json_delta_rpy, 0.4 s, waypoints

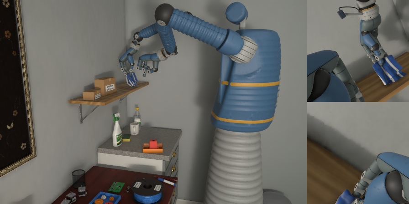R 889 -265 1428, -23 0 -97, 97 0 -23, 0, tips 27 68 195, 37 92 200, 7 87 198, -22 86 194. L 700 -88 1444, 37 -21 -90, -90 16 -41, 0, tips 36 -69 129, 32 -76 198, 11 -70 120, -18 -65 107. Camera 128 1709 1637, 26 -94 -21, -96 -27 0

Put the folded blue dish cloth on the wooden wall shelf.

{"right": {"position": {"x": 17.1, "y": 0.8, "z": -8.8}, "rotation": {"roll": -0.2, "pitch": -0.2, "yaw": -0.3}, "thumb": {"thumb_x": 1.2, "thumb_y": 16.9, "thumb_z": -6.4}, "index": {"index_x": -0.2, "index_y": -14.1, "index_z": -5.3}, "middle": {"middle_x": 0.3, "middle_y": -3.7, "middle_z": -1.8}, "ring": {"ring_x": 0.0, "ring_y": 0.9, "ring_z": 0.1}}, "left": {"position": {"x": -0.1, "y": -0.1, "z": -0.1}, "thumb": {"thumb_x": 0.2, "thumb_y": -1.1, "thumb_z": -0.7}, "index": {"index_x": -0.6, "index_y": -2.0, "index_z": 1.0}, "middle": {"middle_x": -0.2, "middle_y": 0.4, "middle_z": -0.5}, "ring": {"ring_x": -0.2, "ring_y": 0.6, "ring_z": 0.6}}}
